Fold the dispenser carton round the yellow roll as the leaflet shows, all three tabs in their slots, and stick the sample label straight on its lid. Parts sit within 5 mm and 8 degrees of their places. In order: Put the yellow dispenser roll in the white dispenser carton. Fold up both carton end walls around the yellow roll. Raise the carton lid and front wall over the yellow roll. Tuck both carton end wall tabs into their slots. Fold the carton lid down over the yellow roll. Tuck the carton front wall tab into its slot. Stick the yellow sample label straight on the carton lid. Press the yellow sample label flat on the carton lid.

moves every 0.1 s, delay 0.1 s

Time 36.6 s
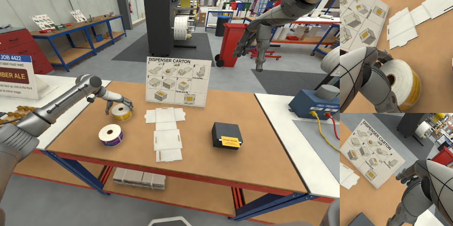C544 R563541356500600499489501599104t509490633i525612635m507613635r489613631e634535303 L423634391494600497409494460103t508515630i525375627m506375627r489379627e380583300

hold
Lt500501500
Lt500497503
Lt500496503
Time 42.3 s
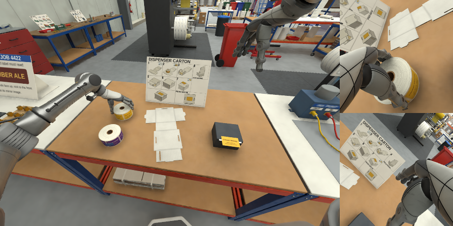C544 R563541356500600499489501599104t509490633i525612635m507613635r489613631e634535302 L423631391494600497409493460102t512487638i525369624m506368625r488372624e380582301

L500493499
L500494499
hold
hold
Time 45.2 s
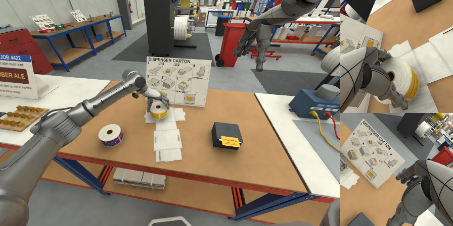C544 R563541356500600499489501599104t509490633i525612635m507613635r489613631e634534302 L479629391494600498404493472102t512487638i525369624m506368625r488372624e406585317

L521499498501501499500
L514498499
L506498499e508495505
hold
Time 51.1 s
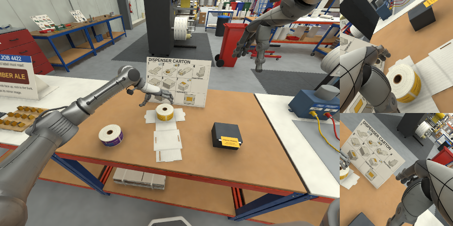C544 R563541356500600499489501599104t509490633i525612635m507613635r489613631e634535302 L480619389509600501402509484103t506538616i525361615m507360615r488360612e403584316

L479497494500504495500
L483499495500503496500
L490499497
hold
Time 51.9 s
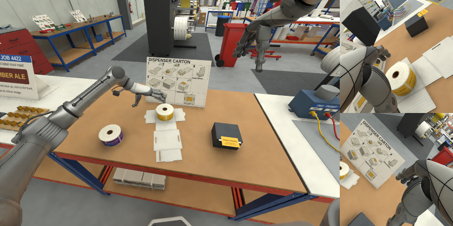C544 R563541356500600499489501599104t509490633i525612635m507613635r489613631e634535302 L471618387518598502402518490103t506538616i525361615m507360615r488360612e396586311

Lt500497502i498503504m499508503r500502501
Lt501490508i496511511m498540508r499525510
Lt502482513i493521516m499576490r498571502
Lt503476514i494522514m501577469r500588472
Lt502481510i496516509m501551459r501566454
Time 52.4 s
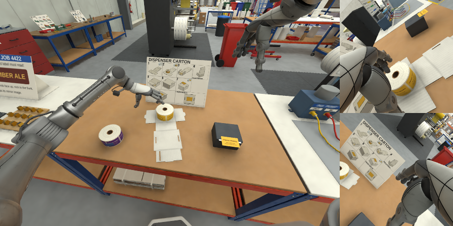C544 R563541356500600499489501599104t509490633i525612635m507613635r489613631e634535302 L471618387518598501402518490103t507525626i519375628m505420617r486410621e396586311

Li498509504r503528462
Lr501506484
Lm500501496r501501493
L499500498t500498501i500502501r500500495
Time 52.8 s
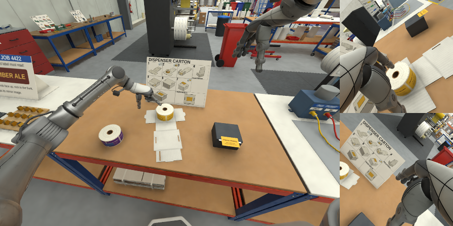C544 R563541356500600499489501599104t509490633i525612635m507613635r489613631e634535302 L471618387518598501402518490073t509510633i516388634m506453581r489457576e396586311

L498502498500500499500t501495501i500505501
L496504498t501492501i500508501
L494507497500500498500t502490500i500509500
L492510496500500498500i500510500
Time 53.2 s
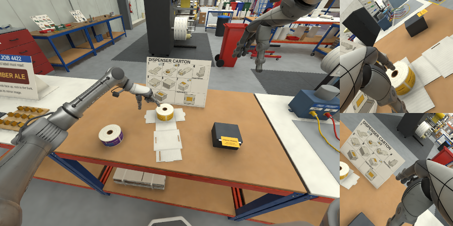C544 R563541356500600499489501599104t509490633i525612635m507613635r489613631e634535302 L470619386519598501402519490064t510505634i516395636m506453580r489456572e395587311

L492512496500500498500t501496499i500510499
L492511496501500498500t501497499i500510496
L492511496501500497500t501494499i500511492
L492511497t502491496i500510490
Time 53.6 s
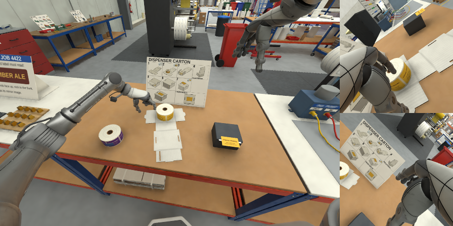C544 R563541356500600499489501599104t509490633i525612635m507613635r489613631e634535302 L467624385522598502403522490050t511497634i517409633m506453580r489456572e394591308

L492512496500500498500t502490492i500510492
L493511496500500498500t503490490i501509496
L494511497500500498500t502490492i500504499
L494510497500500498500t502490496i500503500
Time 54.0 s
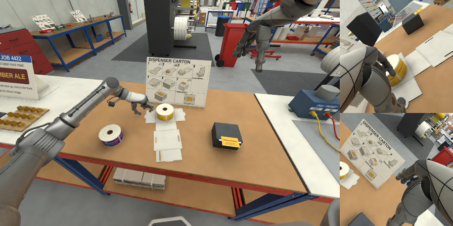C544 R563541356500600499489501599104t509490633i525612635m507613635r489613631e634535302 L465630384525597502404525490030t514484625i517422624m506453580r489456572e392594305

L495507497t499500502i500503499r500500499
L496505497501500499500t499495502i501509497m500500498r500500497
Lt499504499i500501500m501500500r501500500
L499500499t501499497m500500501r500500501
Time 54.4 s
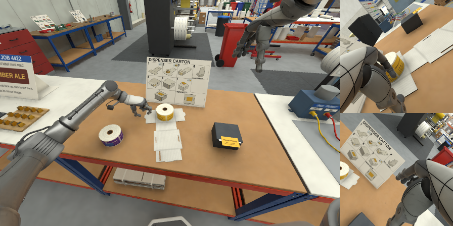C544 R563541356500600499489501599104t509490633i525612635m507613635r489613631e634535302 L463633383527596503404527490022t515479625i518427622m506453579r489456570e391597303

Lt500500498
Lt501497499
Lt501494500i500501500
L499501500t502491500i501505500
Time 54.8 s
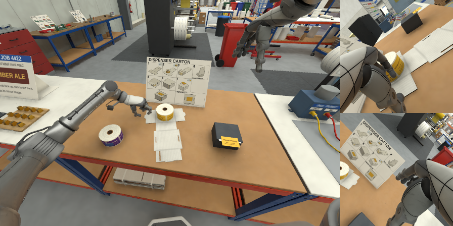C544 R563541356500600499489501599104t509490633i525612635m507613635r489613631e634535302 L463633383527596503404527490023t515478622i517424624m506453580r489456572e391597303

L499502502499500501500t502490500
L498504504499500503500t501495500i501505500
L498506505500500504500t501495500i500505500
L498507506500500504500t500495498i500506498m500500499r500500499
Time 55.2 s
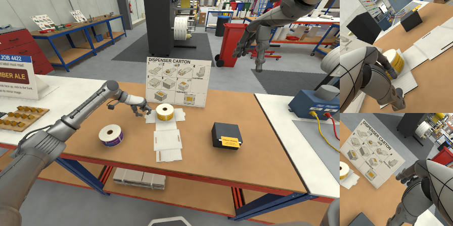C544 R563541356500600499489501599104t509490633i525612635m507613635r489613631e634535303 L462635385524597502403524490011t517468622i518429624m506453580r489456572e393596304

L499506507500500504500t500499500i500501500m501500500r501500500
L498506507500500504500t500498500i500502500r501500500
L498506506500500504500t500495499i501505499m500500499r500500498
L498506506500500504500t500499500i500501500m499500500r499500500
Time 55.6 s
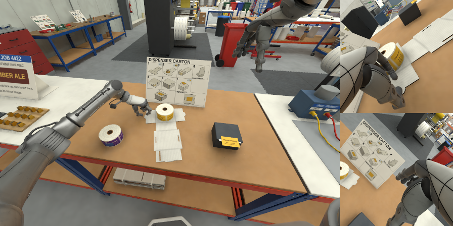C544 R563541356500600499489501599104t509490633i525612635m507613635r489613631e634535302 L461638388519598501402519490006t517465622i518432623m507453580r490456571e396595307

L499505505500500504500t500502500
L499505503m500500501r500500501
L499504502500499502500
L499501501
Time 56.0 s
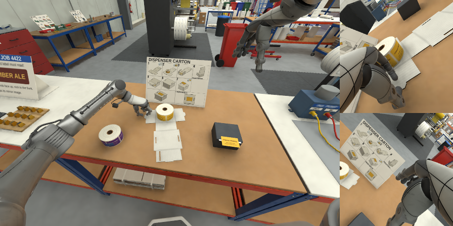C544 R563541356500600499489501599104t509490633i525612635m507613635r489613631e634535302 L461641391514599501402514490006t517466622i518433623m507453580r489456571e399594309

hold
hold
hold
L500501499500500498500
L500503499500500497500
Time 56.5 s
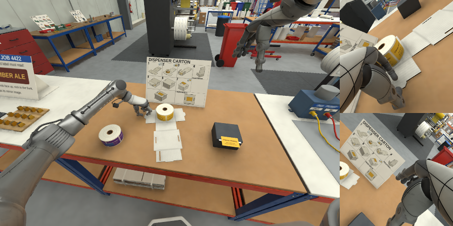C544 R563541356500600499489501599104t509490633i525612635m507613635r489613631e634535302 L461641391514599501401514490007t517466622i518433623m507453580r489456571e399593310

L500504499501500496500
L500503500501500496500
L500503500501500496500
L500503500501500496500
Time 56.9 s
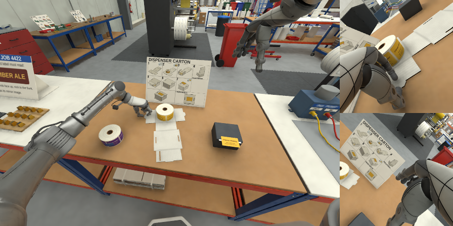C544 R563541356500600499489501599104t509490633i525612635m507613635r489613631e634535302 L462643392519598501402519490007t517466622i518433623m507453580r489456571e400595309

L500502499
hold
Lt500500501
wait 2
L500500499
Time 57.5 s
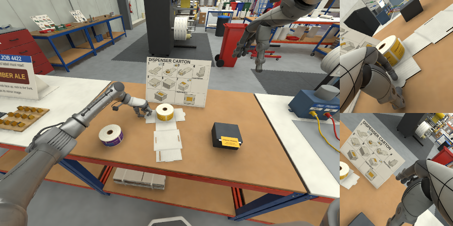C544 R563541356500600499489501599104t509490633i525612635m507613635r489613631e634535303 L462643392522598502403522490006t517466622i518433623m507453580r489456571e400596309

L502501499
L503501499
L503501499
L503501499
L503501499
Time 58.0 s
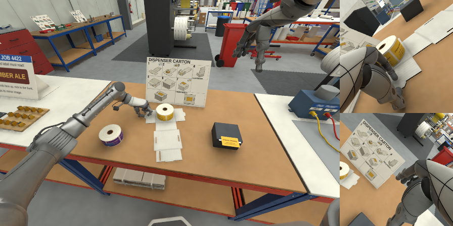C544 R563541356500600499489501599104t509490633i525612635m507613635r489613631e634535303 L463643392522598502403522490008t517467622i518433623m507453580r489456571e401596309

hold
L502502499t501498500
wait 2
L502500499t501497500
L502498498e501497503
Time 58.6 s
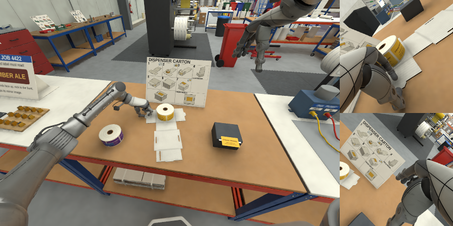C544 R563541356500600499489501599104t509490633i525612635m507613635r489613631e634535303 L463643392521598502403522490008t517467622i518433623m507453580r489456571e401596309

L502497498
L501495499t501497500
L501495499
L500495498
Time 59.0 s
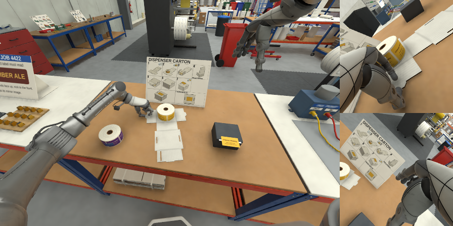C544 R563541356500600499489501599104t509490633i525612635m507613635r489613631e634535302 L464643392522598502403522490007t517466623i518433623m507453580r489456571e400595309

L500497498
hold
Lt500501500
hold
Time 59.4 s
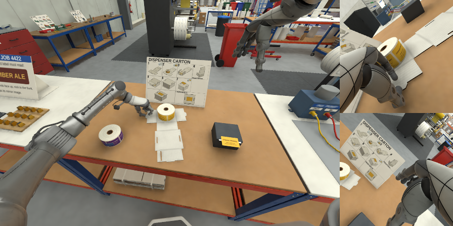C544 R563541356500600499489501599104t509490633i525612635m507613635r489613631e634535302 L464642392522598502403522490005t517464623i518433623m507453580r489456571e400595309

Lt500502500i500499501
L500498499500500498500t499505499i499496500
L501498499500500496500t499508500i499492500
L502498499500500495500t499508500i499492500
L501498499501500495500
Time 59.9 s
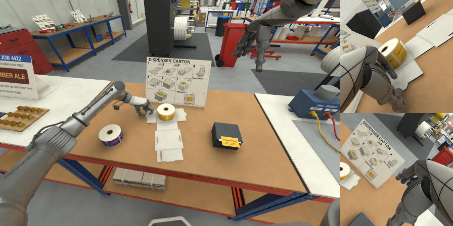C544 R563541356500600499489501599104t509490633i525612635m507613635r489613631e634535302 L465641392525597502404526490014t516471622i518427624m507453580r489456571e400596309

L501498499501501496500
L502498498501501496500
hold
hold
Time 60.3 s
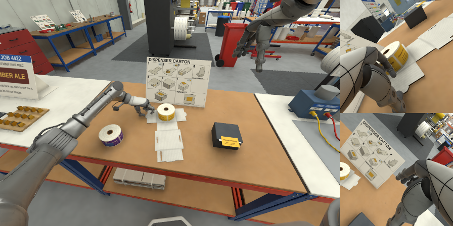C544 R563541356500600499489501599104t509490633i525612635m507613635r489613631e634535302 L466641392531595503405531491019t516474622i517424624m507453580r489456571e401597309

L500499499
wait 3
L499499499
L498500499500500501500
L498500499499500502500
L497500498499499503500
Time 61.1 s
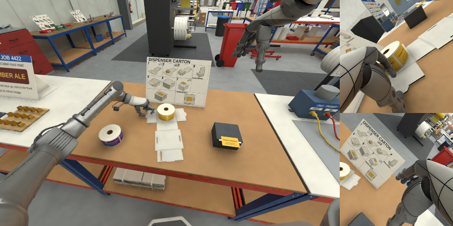C544 R563541356500600499489501599104t509490633i525612635m507613635r489613631e634535302 L466641392530595503405530491019t516474622i517424624m507453580r489456571e401597309

L498501498500499503500
L498501498500500503500
L499501499
L499501499500500502500
